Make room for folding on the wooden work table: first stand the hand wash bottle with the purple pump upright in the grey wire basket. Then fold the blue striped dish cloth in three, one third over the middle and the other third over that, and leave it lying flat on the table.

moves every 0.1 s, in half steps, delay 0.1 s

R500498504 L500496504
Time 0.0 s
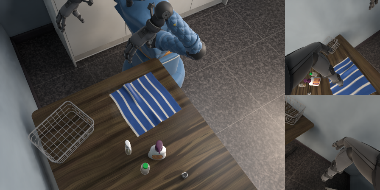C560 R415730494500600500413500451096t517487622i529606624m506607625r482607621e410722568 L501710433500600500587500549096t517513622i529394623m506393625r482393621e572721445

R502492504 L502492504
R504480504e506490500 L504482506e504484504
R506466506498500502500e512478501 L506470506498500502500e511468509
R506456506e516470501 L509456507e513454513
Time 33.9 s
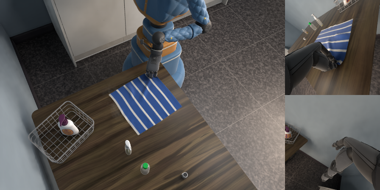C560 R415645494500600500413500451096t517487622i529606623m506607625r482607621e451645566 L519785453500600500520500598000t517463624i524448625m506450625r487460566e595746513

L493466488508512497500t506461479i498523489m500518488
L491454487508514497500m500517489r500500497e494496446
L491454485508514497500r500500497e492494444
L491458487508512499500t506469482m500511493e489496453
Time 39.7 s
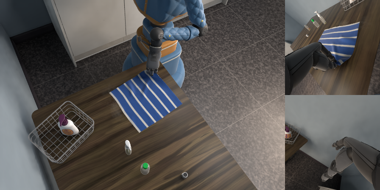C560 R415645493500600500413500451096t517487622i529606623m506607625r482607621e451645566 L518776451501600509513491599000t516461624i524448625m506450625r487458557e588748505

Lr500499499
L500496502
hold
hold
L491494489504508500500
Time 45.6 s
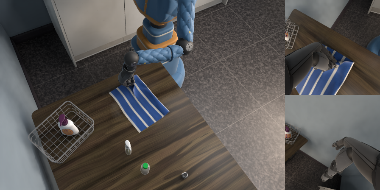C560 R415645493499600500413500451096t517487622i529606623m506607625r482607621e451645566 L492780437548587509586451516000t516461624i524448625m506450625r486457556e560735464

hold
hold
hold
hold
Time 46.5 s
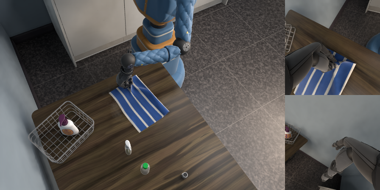C560 R415645494500600500413500451096t517487622i529606623m506607625r482607621e451645566 L490782436549587507586451513002t517462623i524444625m506443624r487459560e558735463

Lt500512500m500491500r500500504
Lt500504500r500501503
hold
hold
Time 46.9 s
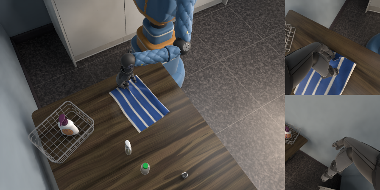C560 R415645493500600500413500451096t517487622i529606623m506607625r482607621e451645566 L490782436549587507586451513041t517482623i526425624m506425625r487460566e558735463

hold
L502496502498500504500
L504496500497498514500
L508494497495496522500
L512494497494496530500
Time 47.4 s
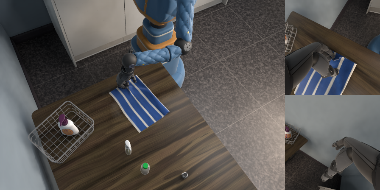C560 R415645493500600500413500451096t517487622i529606623m506607625r482607621e451645566 L490782436544589507588455514041t517482624i526425624m506425625r487460567e561735464

L512494497494496534500
L512494497494496534500
L512494497492496535500
L512496499492496535500
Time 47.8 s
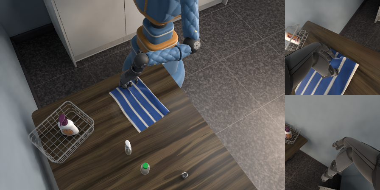C560 R415645494500600500413500451096t517487622i529606623m506607625r482607621e451645566 L492781435521598504596478518041t517482624i526425624m506425625r487460567e573737469

L510498499494496532500
L508498499494496530500e531516540
L504504500495498522500e518514535
L500512500497498512500
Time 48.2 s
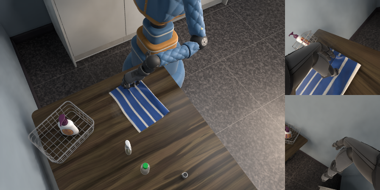C560 R415645494500600500413500451096t517487622i529606623m506607625r482607621e451645566 L493781434494600499597506522041t517482624i526425624m506425625r487460567e584741479

L490514501
L478510505
L468502508
L467498510
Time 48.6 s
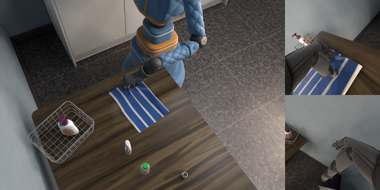C560 R415645493500600500413500451096t517487622i529606623m506607625r482607621e451645566 L490784434491600498597509522041t517482624i526425624m506425625r487460567e581742480

L468492508
L470486508
L476474508
L482456507
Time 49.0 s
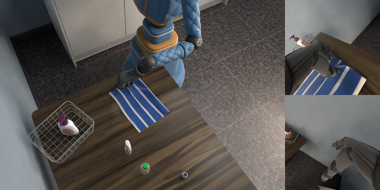C560 R415645493500600500413500451096t517487622i529606623m506607625r482607621e451645566 L484783435491600498597509522041t517482624i526425624m506425625r487460567e576743479

L488458503
L496478502
hold
L502496502
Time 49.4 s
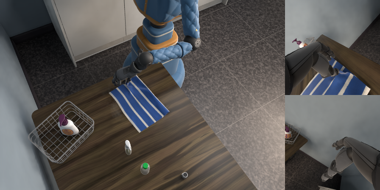C560 R415645494500600500413500451096t517487622i529606623m506607625r482607621e451645566 L481777435491600498597509522041t517482624i526425624m506425625r487460567e575743477

hold
L512500501t500494500i500504500m500505500
L534510500
L538520499i500504500m500505500
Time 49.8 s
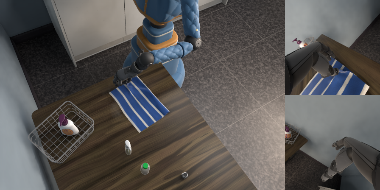C560 R415645493500600500413500451096t517487622i529606623m506607625r482607621e451645566 L484778435491600498597509522034t517478624i526428624m506428625r487460567e578742478

L520530501i500501500m500501500
L494528502t500492499i500503500m500504499r500500498
L476518508t500499500i500500501m500501500r500499500
L466504508t500494499i500503500m500504499r500500499
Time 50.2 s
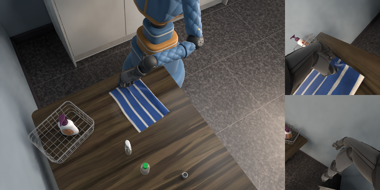C560 R415645493500600500413500451096t517487622i529606623m506607625r482607621e451645566 L485784435491600498597509522026t517473623i526430624m506431624r487460566e579743480

L465500510t500504500i500501500m500499500r500500501
L466490508
L470478508i500499500
L476470502500506500500
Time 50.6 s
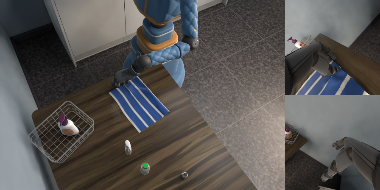C560 R415645493500600500413500451096t517487622i529606623m506607625r482607621e451645566 L477783436491600498597509522028t517475623i526431625m506431624r487460566e572744479

L484468495500514498500
L491472483498522496500e476482464
L494486474500530496500
L498496468500534494500
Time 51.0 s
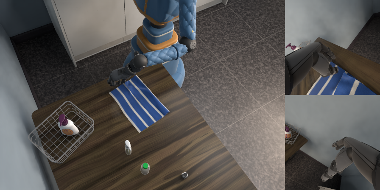C560 R415645494500600500413500451096t517487622i529606623m506607625r482607621e451645566 L474778433494600499600506506030t517476623i526430625m506431624r487460566e566740471

L500498466500536494500
L500498468500536494500
L500498468500536494500
L498498472500534496500
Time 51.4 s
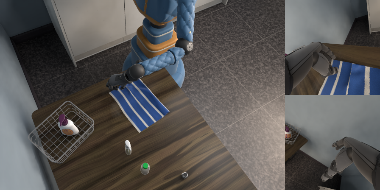C560 R415645493499600500413500451096t517487622i529606623m506607625r482607621e451645566 L474779426498600500598502482030t517476623i526430625m506431624r487460566e561735464

L499498478498528496500
L501496488498518496500
L502496496
hold
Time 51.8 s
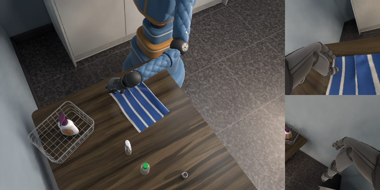C560 R415645493500600500413500451096t517487622i529606623m506607625r482607621e451645566 L474779422501600500594499465030t517476623i526430625m506431624r487460566e554730459

hold
hold
L490514507
L483528511
L487526511
